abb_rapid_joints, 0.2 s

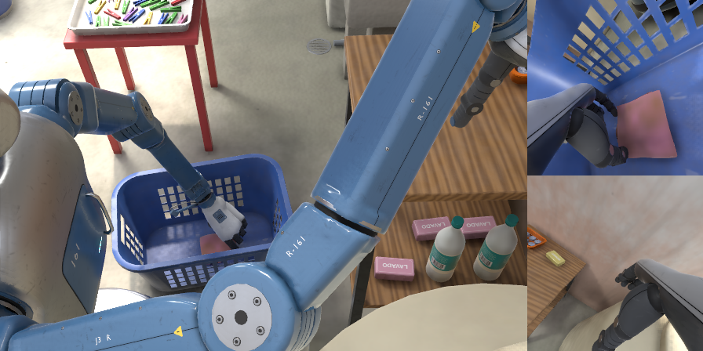R joints 111 4 -61 53 60 -101 41, 862 23 1228, 0 0 -100, 100 0 0, 136, tips 21 -16 175, 30 148 177, 6 149 178, -18 150 173, -40 147 146. L joints 4 46 -71 42 22 30 2, 332 572 31, 20 17 -97, -62 79 1, 48, tips 16 -18 176, 29 -112 178, 9 -62 96, -14 -59 85, -30 -57 77. Torso joints 135. Camera 538 -541 1830, -4 61 -79, 100 1 -5
T_ROB_R: MoveAbsJ [111.1,4.4,-61.2,52.7,60.2,-100.9,41.4], vmax, fine, tool0;
T_ROB_R: g_MoveTo 136.3;
T_ROB_R: Set_thumb [21.2,-15.5,175.3];
T_ROB_R: Set_index [29.9,148.5,177.0];
T_ROB_R: Set_middle [5.6,149.2,177.9];
T_ROB_R: Set_ring [-17.8,149.7,172.7];
T_ROB_R: Set_little [-39.9,147.0,145.9];
T_ROB_L: MoveAbsJ [4.2,46.1,-71.2,42.3,21.6,30.4,2.3], vmax, fine, tool0;
T_ROB_L: g_MoveTo 47.5;
T_ROB_L: Set_thumb [16.1,-18.5,176.5];
T_ROB_L: Set_index [29.4,-112.2,177.6];
T_ROB_L: Set_middle [9.2,-62.4,95.9];
T_ROB_L: Set_ring [-14.1,-58.9,84.9];
T_ROB_L: Set_little [-30.3,-57.5,76.9];
Set_torso [134.7];

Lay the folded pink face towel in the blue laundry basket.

T_ROB_R: MoveAbsJ [111.1,4.3,-61.2,52.6,60.2,-100.9,41.4], vmax, fine, tool0;
T_ROB_R: Set_index [30.0,148.4,177.0];
T_ROB_L: MoveAbsJ [3.9,46.4,-71.0,43.0,21.7,29.9,2.0], vmax, fine, tool0;
T_ROB_L: g_MoveTo 48.3;
T_ROB_L: Set_thumb [16.4,-18.6,176.5];
T_ROB_L: Set_index [29.6,-112.8,177.8];
T_ROB_L: Set_middle [9.2,-62.2,95.3];
T_ROB_L: Set_ring [-14.2,-58.9,84.8];
T_ROB_L: Set_little [-29.7,-57.5,77.0];
